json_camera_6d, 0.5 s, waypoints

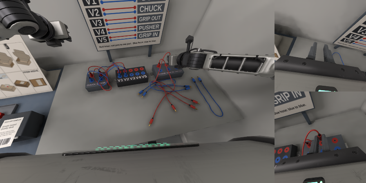R 198 -200 551, -16 -38 91, 98 -17 11, 12. L -330 -238 418, -18 -28 94, 97 -20 12, 23. Base. Head -3 57. Camera 462, 0 -54 -84
{"right": {"position": [0.198, -0.200, 0.551], "rotation": [-0.111, -0.912, -0.396, 0.980, -0.166, 0.107], "gripper": 0.012}, "left": {"position": [-0.330, -0.238, 0.418], "rotation": [-0.150, -0.941, -0.305, 0.973, -0.195, 0.124], "gripper": 0.023}, "base": [0.000, 0.000, 0.000], "head": [-0.059, 1.001]}

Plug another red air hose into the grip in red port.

{"right": {"position": [0.195, -0.191, 0.566], "rotation": [-0.112, -0.907, -0.405, 0.980, -0.167, 0.104], "gripper": 0.000}, "left": {"position": [-0.330, -0.239, 0.418], "rotation": [-0.150, -0.940, -0.305, 0.973, -0.196, 0.124], "gripper": 0.023}, "base": [0.000, 0.000, 0.000], "head": [-0.057, 0.998]}
